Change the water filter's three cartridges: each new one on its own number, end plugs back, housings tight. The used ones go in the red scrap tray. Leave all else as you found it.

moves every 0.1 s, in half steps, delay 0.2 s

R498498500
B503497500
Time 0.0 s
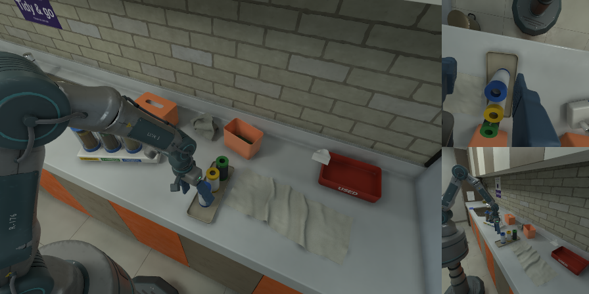C549 R472688360500600500415500553090e430550317

B509488500
R500498498 B518476500
B527465500
B534457500
B538451500
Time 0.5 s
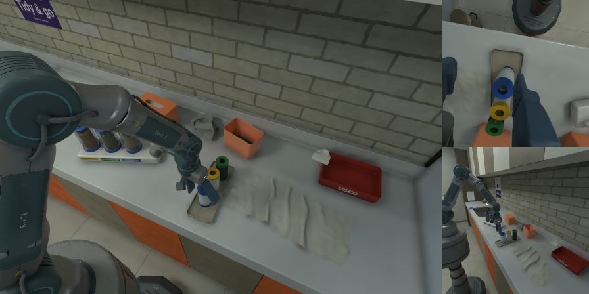C549 R479687361500600500415500553090e435550317

B539449500
B539450500
B535455500
B529463500
B521473500
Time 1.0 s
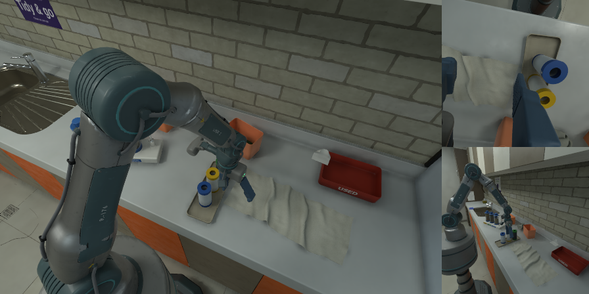C549 R511688364500600500415500553090e465550320

B512485500
hold
hold
hold
hold
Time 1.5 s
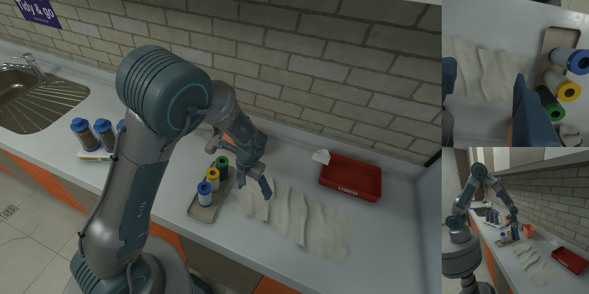C549 R522687366500600500415500553090e479549322

hold
hold
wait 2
R498486500e503492503
R498470500e503474503
R498452500e502458502
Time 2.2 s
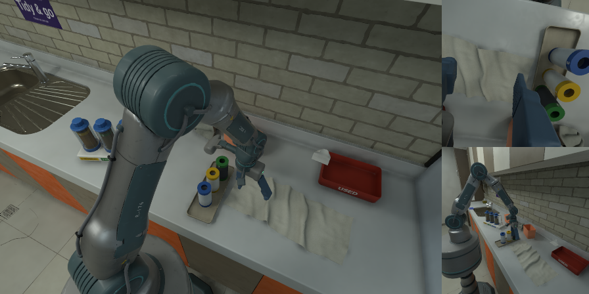C549 R522688366500600500415500553090e480550322

R498444498e500452500
R498442498e498452498
R498448498e500456500
R498454500e503460505
R498466500e508464510
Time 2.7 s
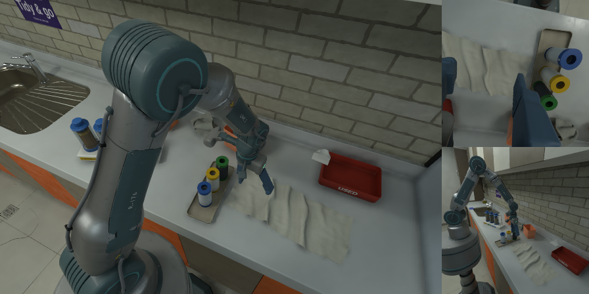C549 R522677366500600500415500553090e479540321

R498482500
hold
hold
hold
hold
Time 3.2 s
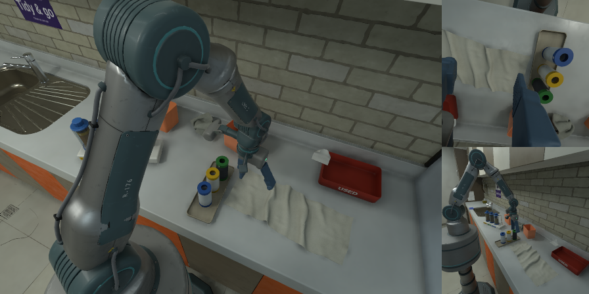C549 R522671366500600500415500553090e480533322

hold
R491494502
R482492508500502500500
R468486514500504500500
R455482519500506500500
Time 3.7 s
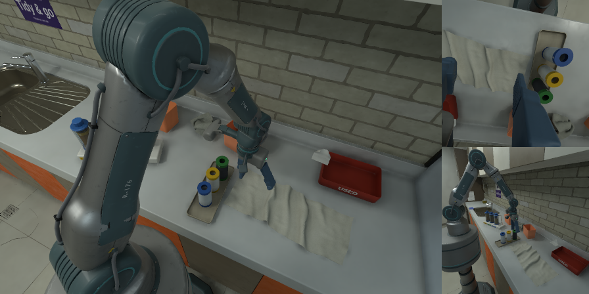C549 R522670366500600500415500553090e479532322

R441478528500506500500
R429476536500506500500
R417472542500508500500
R410466546502510500497
R406466547502510500500
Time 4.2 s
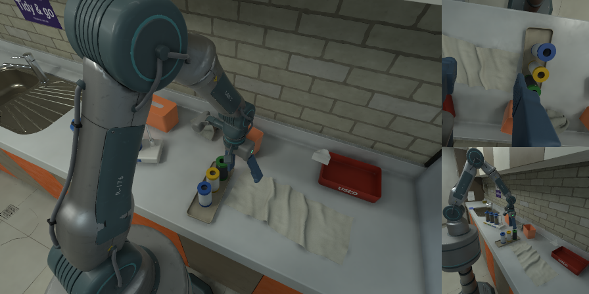C549 R510666372500600500418500557090e472530322

R408468548502510500500
R408470548500510502500
R408470546502510502500
R406470545502510502500
R405472543502510502496
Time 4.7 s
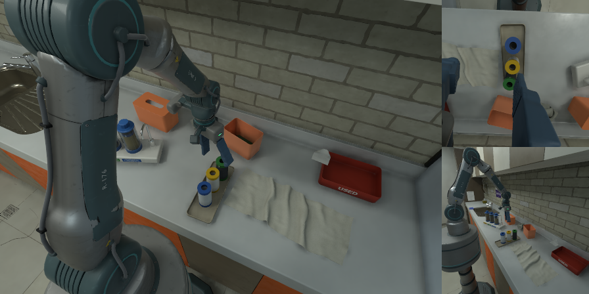C549 R488659384501600500423501564087e460527323

R403476545500510502500
R401480544502512502495
R401484542502512502500
R403488541502512502500
R404492537500512502500
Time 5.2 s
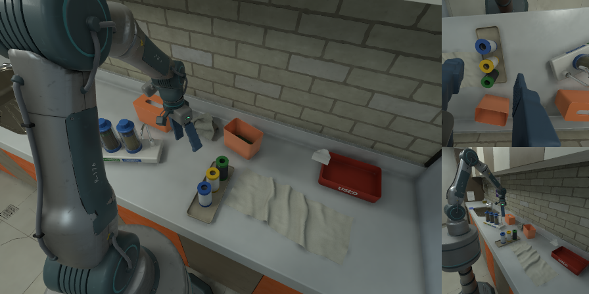C549 R464653396501600500429501571082e450526325

R405496535500514502496
R405496535502514502500
R403496534502514502500
R403494534502512500500
R402496536502512500497
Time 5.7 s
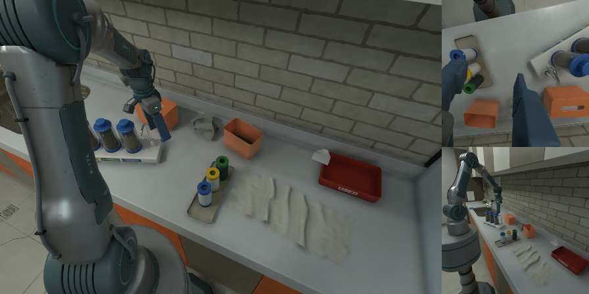C549 R439651406501600499438501579078e441529330

R404496537502512502500
R405496535502514502500
R403494534502514502500
R403494534502514502496
R407494533502512502500
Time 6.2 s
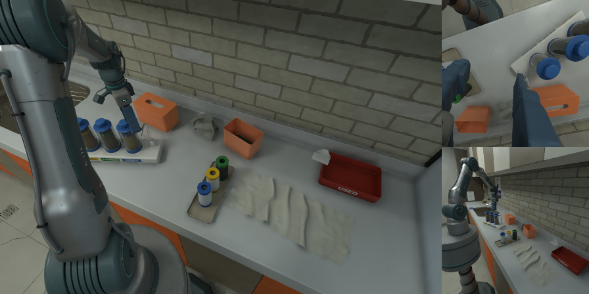C549 R415651415501600500448501585075e431534337

R415496533502510500500
R429496526502510500500
R444498521500508502500
R463496512500506502500
R476494507
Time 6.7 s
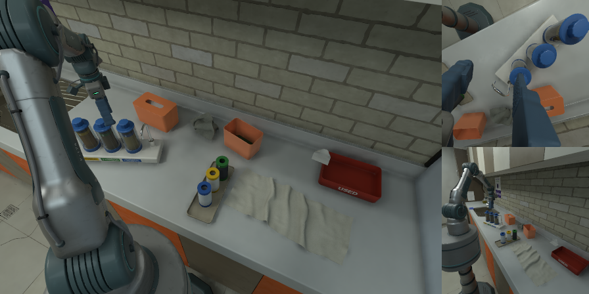C549 R392650424501600500457500590071e420541345

R487494501
hold
hold
hold
hold
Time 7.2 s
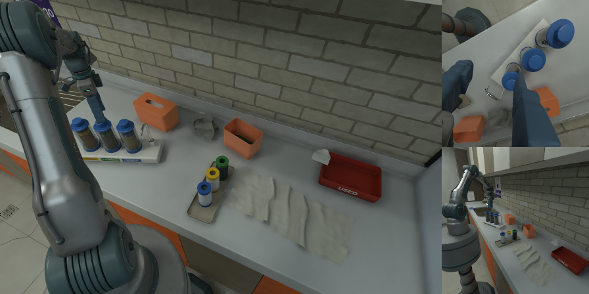C549 R386650426500600500460501591071e417543347

hold
R503494495
hold
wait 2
R496498499502504500503
R492500500502508500500
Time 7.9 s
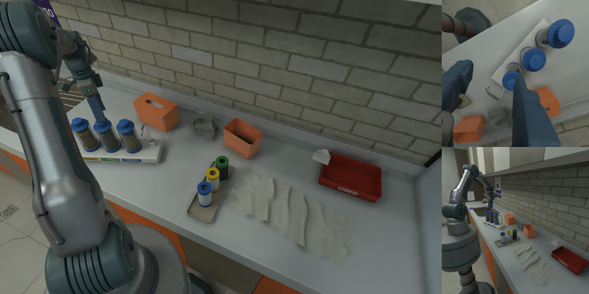C549 R387650426500600500460500591071e418543346

R487504503500512500500
R482506506500516500493
R476510509500524500500
R469512512500528500500
R465514513500532500500
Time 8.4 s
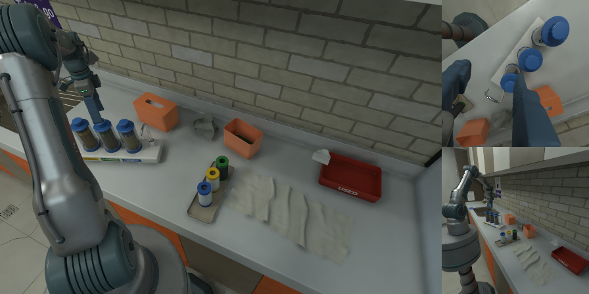C549 R384651428500600500469500595067e416545348

R462514514500534500500
R462514514502536500500
R462514514502536500500
R462514514502536500503
R462514516500536500497
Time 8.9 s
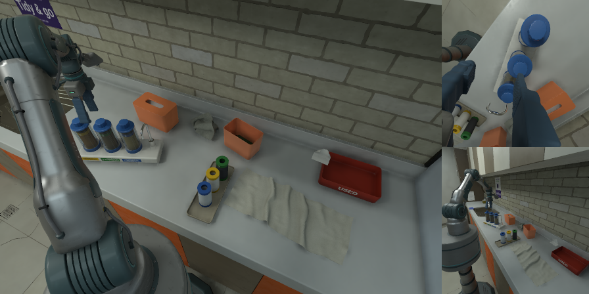C549 R375655432500600500495500600068e411551352

R460514514500536500500
R458514514502536500492
R460514514502536500500
R464514515500536500500
R466512513500534500500
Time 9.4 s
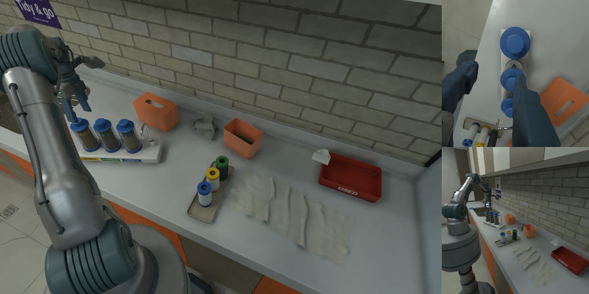C549 R364659437500600500530500595064e405559357

R467512511502530500500
R472508508502526500500
R478506506502520500503
R485502505500514500503
R489502502500510500503
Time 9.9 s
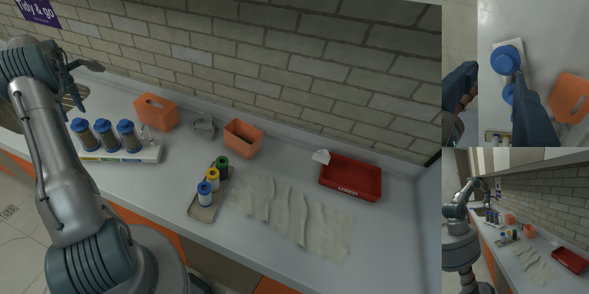C549 R356663441501600500555500584064e400568361

R494500499500506502503
R498496498502502502495
hold
hold
R501498496
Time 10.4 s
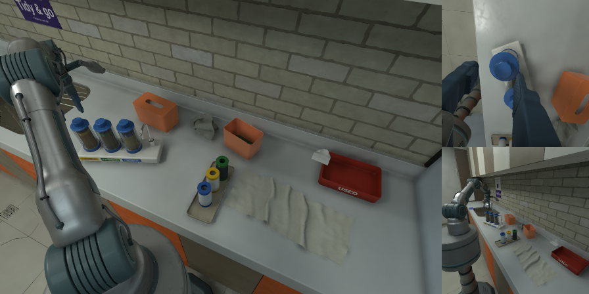C549 R354664442500600500560500580062e398571362

hold
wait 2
R501502496500500500503
R499510494500500500497
R499522494
R499530494500500500496
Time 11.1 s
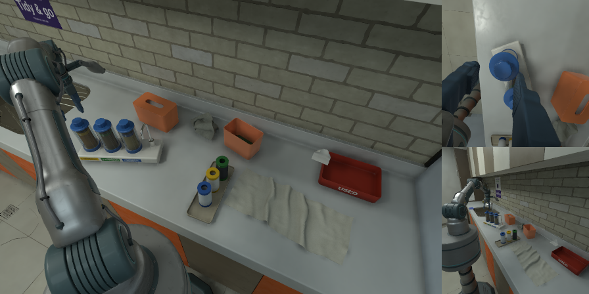C549 R354664442500600500560500580062e398571362

R501536496
R501536496
R501528496
R501518496
R501508496
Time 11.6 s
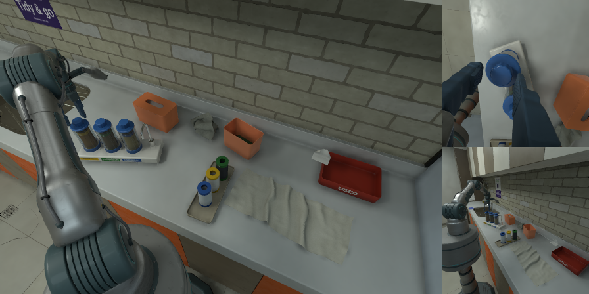C549 R353672441500600500560500580057e397574363

hold
hold
hold
R497498493500500500491
R496502491500500500481
R498502491
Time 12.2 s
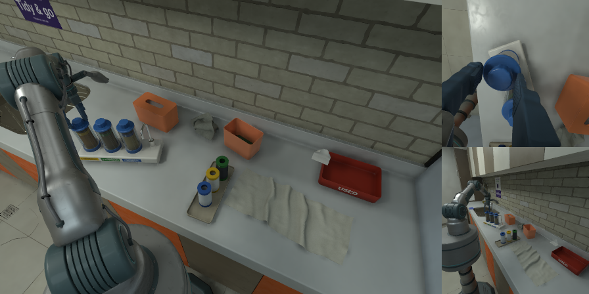C549 R353675441500600500560500580057e397575363

hold
hold
R504500499500500498490
R504500499500500498490
R504500499502500498490
